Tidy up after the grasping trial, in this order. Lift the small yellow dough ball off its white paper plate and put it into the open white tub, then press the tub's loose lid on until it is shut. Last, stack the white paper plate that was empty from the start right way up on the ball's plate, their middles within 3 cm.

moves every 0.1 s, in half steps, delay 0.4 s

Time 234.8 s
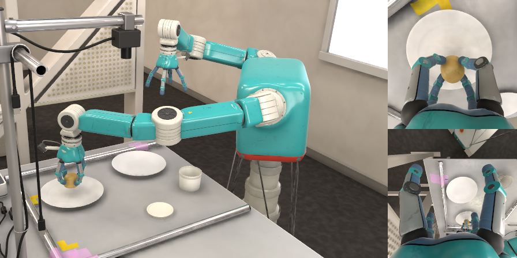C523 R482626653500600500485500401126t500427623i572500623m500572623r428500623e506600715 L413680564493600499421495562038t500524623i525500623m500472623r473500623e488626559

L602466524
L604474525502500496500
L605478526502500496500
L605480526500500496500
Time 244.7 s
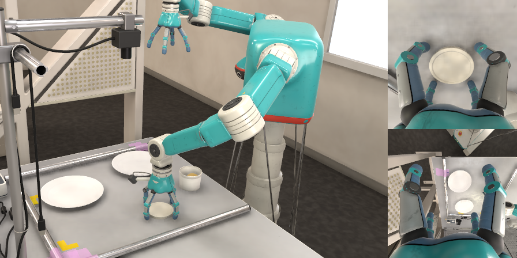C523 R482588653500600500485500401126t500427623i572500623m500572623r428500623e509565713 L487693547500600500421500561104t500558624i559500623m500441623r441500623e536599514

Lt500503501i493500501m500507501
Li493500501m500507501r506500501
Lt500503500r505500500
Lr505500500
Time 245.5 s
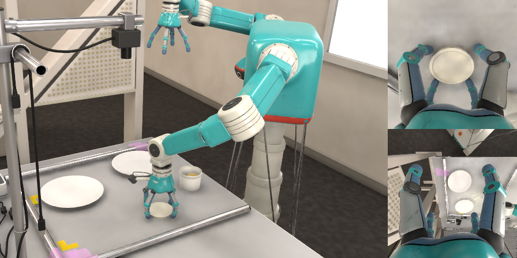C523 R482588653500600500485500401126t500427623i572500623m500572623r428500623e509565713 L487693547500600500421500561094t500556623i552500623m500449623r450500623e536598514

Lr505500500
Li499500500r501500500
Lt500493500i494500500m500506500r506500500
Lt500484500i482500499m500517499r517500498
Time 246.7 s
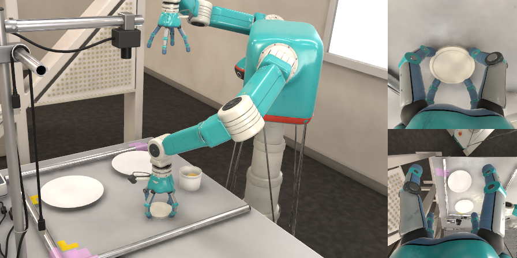C523 R482588653500600500485500401126t500427623i572500623m500572623r428500623e509565713 L486693547500600499421500561079t500547623i547500622m500455622r455500623e536599514

L506480505
L508456511
L509426513
L514408521
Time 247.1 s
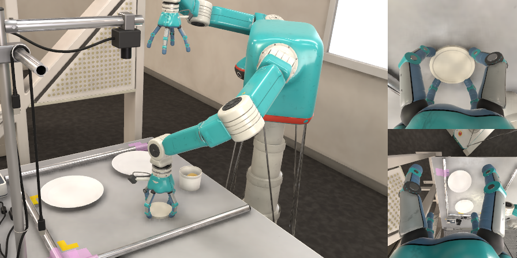C523 R482588653500600500485500401126t500427623i572500623m500572623r428500623e509565713 L486693547500600499421500561079t500547623i547500622m500455622r455500622e536599514

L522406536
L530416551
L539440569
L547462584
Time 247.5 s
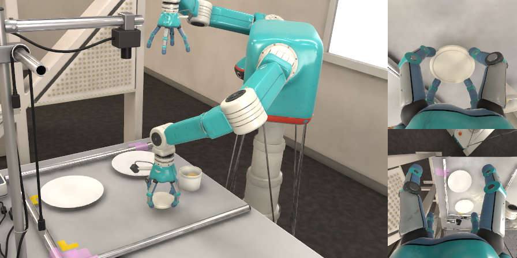C523 R482588653500600500485500401126t500427623i572500623m500572623r428500623e509565713 L488682549500600500421500561079t500547623i547500623m500455622r455500623e537593512

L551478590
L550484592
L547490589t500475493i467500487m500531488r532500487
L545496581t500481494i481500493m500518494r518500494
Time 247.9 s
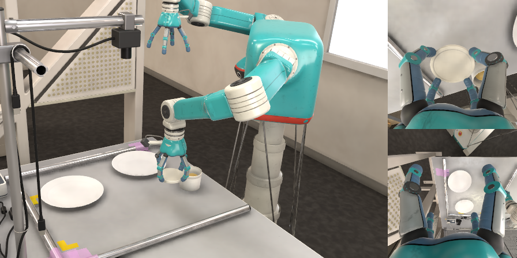C523 R482588653500600500485500401126t500427623i572500623m500572623r428500623e509564713 L495667562500600500421499561078t500547623i547500623m500456622r455500623e538584511

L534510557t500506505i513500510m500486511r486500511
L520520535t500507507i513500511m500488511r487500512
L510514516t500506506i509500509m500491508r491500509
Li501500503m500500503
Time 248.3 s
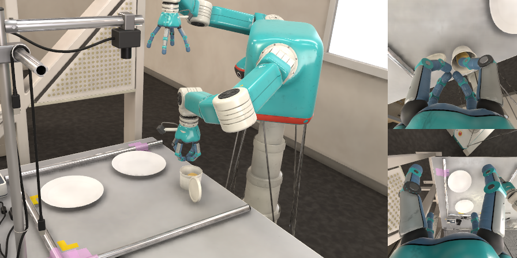C523 R482588653500600500485500401126t500427623i572500623m500572623r428500623e509565713 L505664582500600501421499561015t500520618i508500612m500492612r493500611e531593515

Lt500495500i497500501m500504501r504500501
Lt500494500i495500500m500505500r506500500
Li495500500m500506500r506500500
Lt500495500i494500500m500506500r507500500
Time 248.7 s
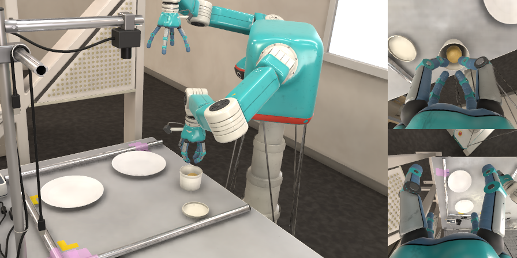C523 R482588653500600500485500401126t500427623i572500623m500572623r428500623e509565713 L509668589500600501421499561029t500523623i518500623m500481623r482500623e527602519

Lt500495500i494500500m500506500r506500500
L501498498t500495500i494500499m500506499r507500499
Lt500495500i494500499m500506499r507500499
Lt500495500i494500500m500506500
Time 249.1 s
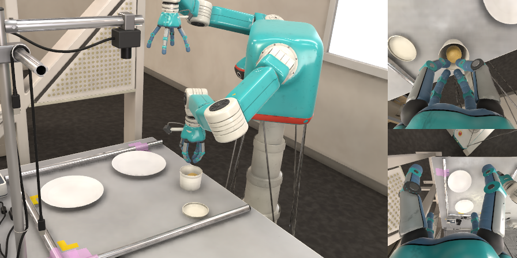C523 R482588653500600500485500401126t500427623i572500623m500572623r428500623e509565713 L509668588500600501421499561017t500517623i514500624m500486624r488500624e527602519

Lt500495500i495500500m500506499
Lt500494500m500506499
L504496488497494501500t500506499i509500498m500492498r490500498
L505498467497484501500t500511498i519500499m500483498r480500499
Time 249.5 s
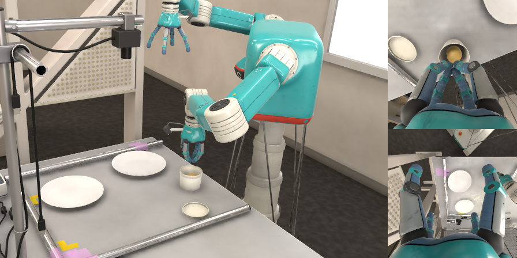C523 R482588653500600500485500401126t500427623i572500623m500572623r428500623e509565713 L509668588500600501421499561007t500511623i508500623m500491624r494500624e527602519

L508500444500474500500t500524500i526500499m500479499r478500499
L513502421502462501500t500523500i529500500m500472500r471500500e557428457
L514506406502454501500t500526501i529500500m500470500r471500500
L513508399500452500500t500528499i529500499m500469499r469500499
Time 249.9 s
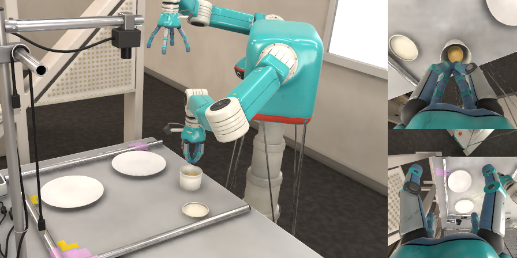C523 R482588653501600500485500401126t500427623i572500623m500572623r428500623e509565713 L509668586500600500419500558008t500511624i509500624m500490624r491500624e528602519

L513516403500456500500t500523499i521500499r478500499
L511530411500466500500t500514499i513500499m500487499
L508536430500478500500
L507532454
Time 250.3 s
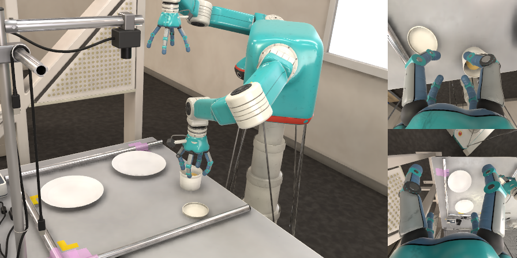C523 R482588653500600500485500401126t500427623i572500623m500572623r428500623e509565713 L512669569500600501405499532068t500540624i542500624m500459624r459500624e539588511

L505522476500498500500
L503508490
L501500498
hold
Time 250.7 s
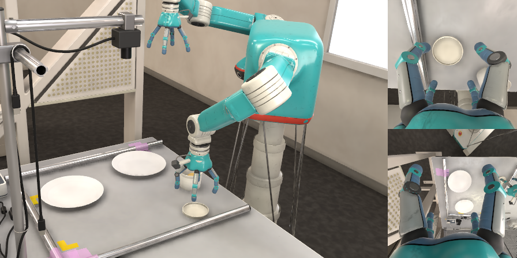C523 R482588653500600500485500401126t500427623i572500623m500572623r428500623e509565713 L514676551500600500401500511103t500559623i558500623m500442623r442500623e548577508

hold
hold
hold
L499496502
hold
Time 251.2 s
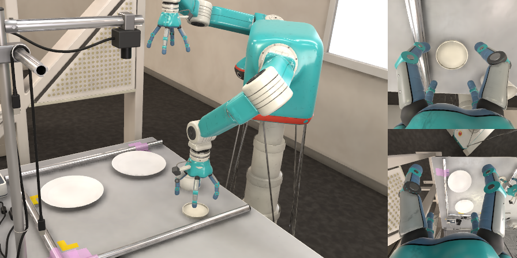C523 R482588653500600500485500401126t500427623i572500623m500572623r428500623e509565713 L514678549500600500401500510104t500559623i559500623m500442623r442500623e549577507

hold
L502496501
hold
L502500501
L504518500
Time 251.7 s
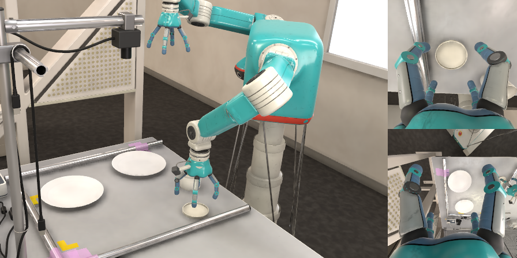C523 R482588653500600500485500401126t500427623i572500623m500572623r428500623e509565713 L514678550500600500401500511104t500559623i559500623m500442623r442500623e549578507

L505538498
L504546500
L504544500
L502538501
L500530500
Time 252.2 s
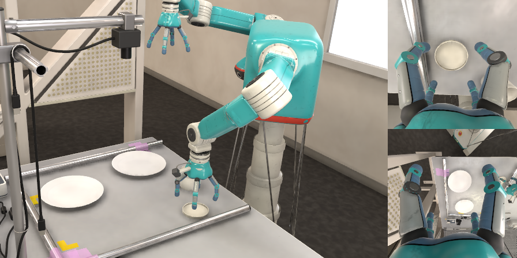C523 R482588653500600500485500401126t500427623i572500623m500572623r428500623e509565713 L514681550500600500401500511104t500559623i559500623m500442623r442500623e549579507

L502516501
L502504501
hold
hold
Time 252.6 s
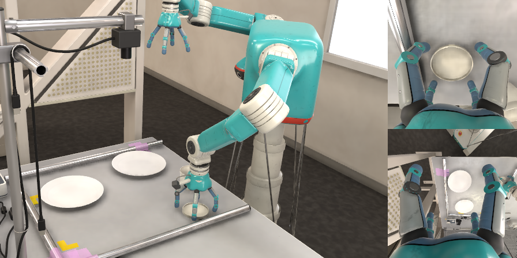C523 R482588653500600500485500401126t500427623i572500623m500572623r428500623e509565713 L515691550500600501401500511104t500559623i559500623m500442623r442500623e548589508

Lt500494500i495500500m500505500r505500500
Lt500493500i494500500m500506500r506500500
hold
Lt500498500i493500501m500507501r506500501
Li493500501m500507501r506500501
Lt500499500
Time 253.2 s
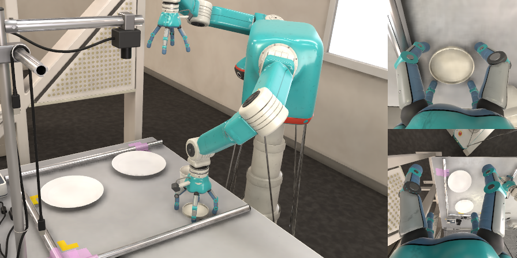C523 R482588653500600500485500401126t500427623i572500623m500572623r428500623e509565713 L515692550500600500401500511103t500558623i559500623m500442623r442500623e548591508

Lt500498500i494500500m500506500r505500500
Lt500497500r505500500
Lt500497500i494500500m500505500r505500500
Lt500497500i494500500m500506500r505500500
Lr505500500
Lt500498500i494500500m500506500r505500500
Lt500497500i494500501m500506501r505500501
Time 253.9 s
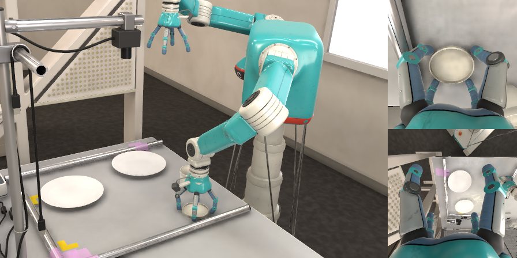C523 R482588653500600500485500401126t500427623i572500623m500572623r428500623e509565713 L515692550500600500401500511087t500550623i551500623m500450623r450500623e548591508

Lt500501500i498500501m500502501r502500501
L501500498t500493499i486500499m500514499r514500499
L501500498t500483498i473500495m500527495r527500495
Lt500474495i461500489m500539489r539500489
Lm500537489
Lr537500489
hold
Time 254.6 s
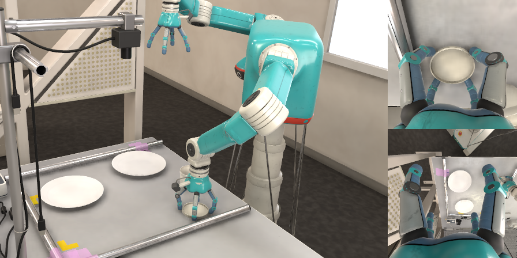C523 R482588653500600500485500401126t500427623i572500623m500572623r428500623e509565713 L515692550500600500401500511081t500548623i547500623m500453623r453500623e548591508

hold
Ri502500499r498500499
Ri508500496r492500496
Ri516500491r484500491
Ri516500491r484500491
hold
Ri510500493r490500493
Ri508500494r492500494
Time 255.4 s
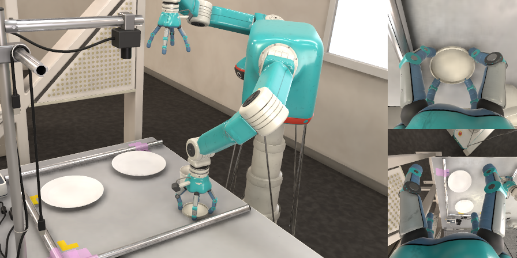C523 R482588653500600500485500401126t500427623i574500622m500572623r426500622e509565713 L515692550500600500401500511079t500546623i546500623m500454623r454500623e548591508

hold
hold
R504512493491504504500t500508500m500492500e497508519 L497476501t500480496i468500492m500532492r532500491
R505532487481508511500t500512500m500488500e495518542 L491452504t500482497i472500494m500528494r528500493
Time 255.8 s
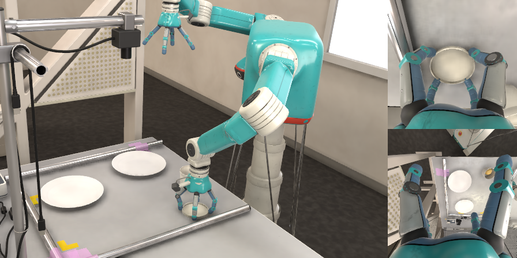C523 R482588653500600500485500401126t500427623i591500613m500572623r409500613e509565713 L515692550500600500401500511079t500546623i546500623m500454623r454500623e548591508

R508548484471512517500t500511500m500489500e494528562 L478432513t500484498i474500495m500525495r525501495
R510560480464514522500t500509499m500490499e494548569 L462424521t500486498i476501496m500523496r523501496
R512570477461516523500t500507500m500490500e498568562 L446432531t500487499i478501497m500522497r522501496
R511572474460516522500t500505500m500489500e503590555 L435446541t500488499i479501497m500521497r521501497
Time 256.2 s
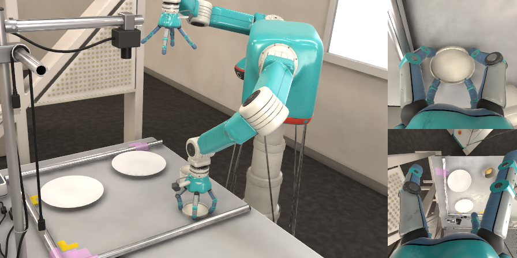C523 R482589652499600497484497401126t500429623i596500609m500571624r404500609e509565715 L514691550500600500401500511079t500547623i546500623m500454623r454500623e548590508

R511568474457518523500t500505500m500488500e511602550 L428452545i479501497m500520497r520501497
R511566474456518525500t500506500m500489500e519606543 L428454549t500488499i480501497m500519497r519501497
R513566475458516526500t500507500m500489500 L434458556i480501497r519501497
R513568475459516524500t500508500m500488500 L438462561t500489499i481501497r519501497
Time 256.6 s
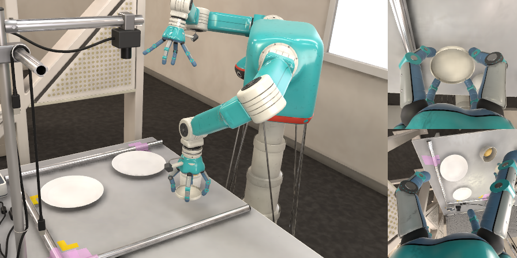C523 R484603647482595474476471407100t500443623i596500609m500556623r404500609e508575728 L506677554499600500401499510080t500547623i547500623m500454623r454500623e545583508

R511568474457516523500t500508500m500488500 L442466567
R512568472456518525500t500508500m500488500 L448468572
R512570472458518526500t500510500m500488500 L452472577
R512570472458518526500t500512500m500494500 L455474580500500500500i481501498m500518498r518501497
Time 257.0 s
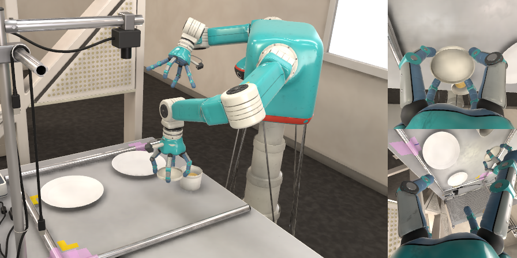C523 R485617641461577450473438426080t500450623i596500609m500543623r404500609e512597737 L491668565500600500401500510080t500547623i547500623m500454623r454500623e534591513

R507572472458518526500t500512500m500495500 L458476584
R504576470458518526500t500509500 L460476583
R497576470461516525500t500503499i499500500m500492498r501500500 L464478580
R489572472463514524500t500503500i501500499m500499500r499500499 L467478575i481501497r518501497
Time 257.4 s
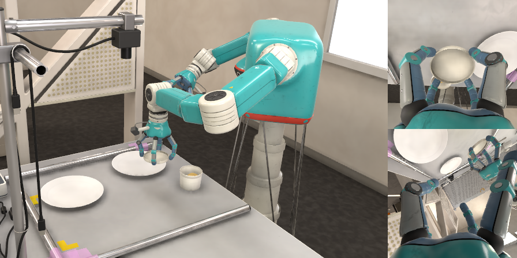C523 R487632635442550435478414453057t500460623i596500609m500530624r404500609e525624739 L479662581500600500401500510080t500547623i547500623m500454623r454500623e520599523

R487560478472512520500t500503499i501500499m500496498r499500499e629558408 L471482562i481501497r518501497
R488546483482508513500t500507498i500500499m500493497r500500499 L478486545i481501497r518501497
R494526490490504506500t500502500i503500498m500502500r497500498 L488490523i481501497r518501497
L498494508i481501497r518501497
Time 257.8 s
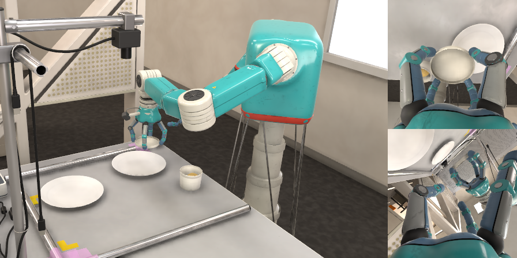C523 R486648628427517433491402484039t500472623i595500609m500524623r405500609e551650731 L469657599500600500400500510080t500547623i547500623m500454623r454500623e507603537

Ri502500498r498500498 Li481502497r518502497
R499496502i503500497m500503501r497500497 Li481502497r518502497
Li481502497r518502497
Ri502500498r498500498e488498510 Li481502497r518502497
